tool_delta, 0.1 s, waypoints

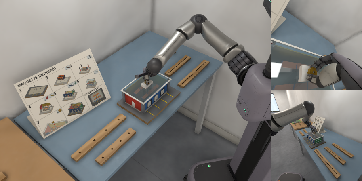R 51 942 1057, 0 100 0, -19 0 98, 17, tips 15 24 104, 20 54 105, 5 54 105, -8 37 47. Base. Camera 1809, -1 69 72, 100 1 0

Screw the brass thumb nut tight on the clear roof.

R500500500500500497485t508525490i497487495m500487494r500499500 B499500500
